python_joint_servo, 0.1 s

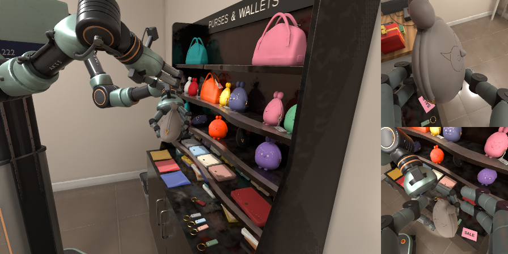R joints 50 -6 65 54 -97 25, 653 11 573, 7 85 -53, 100 -8 1, 46, tips 0 -32 145, 12 31 147, -12 31 147. L joints 25 -4 83 46 -75 23, 646 36 442, 43 -74 -52, -90 -42 -14, 49, tips 0 33 145, 12 -36 146, -12 -29 146. Torso joints 941. Camera 945 -489 630, -40 88 -28, 91 42 1
right.servo_j([0.880, -0.104, 1.135, 0.940, -1.695, 0.438])
right.gripper.move(0.046)
right.move_thumb(0.000, -0.032, 0.145)
right.move_index(0.012, 0.031, 0.147)
right.move_middle(-0.012, 0.031, 0.147)
left.servo_j([0.437, -0.073, 1.457, 0.796, -1.317, 0.400])
left.gripper.move(0.049)
left.move_thumb(0.000, 0.033, 0.145)
left.move_index(0.012, -0.036, 0.146)
left.move_middle(-0.012, -0.029, 0.146)
torso.move(0.941)

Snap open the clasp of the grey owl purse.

right.servo_j([0.871, -0.112, 1.113, 0.936, -1.670, 0.428])
left.gripper.move(0.034)
left.move_thumb(0.000, 0.011, 0.139)
left.move_index(0.012, -0.018, 0.143)
left.move_middle(-0.012, -0.013, 0.142)
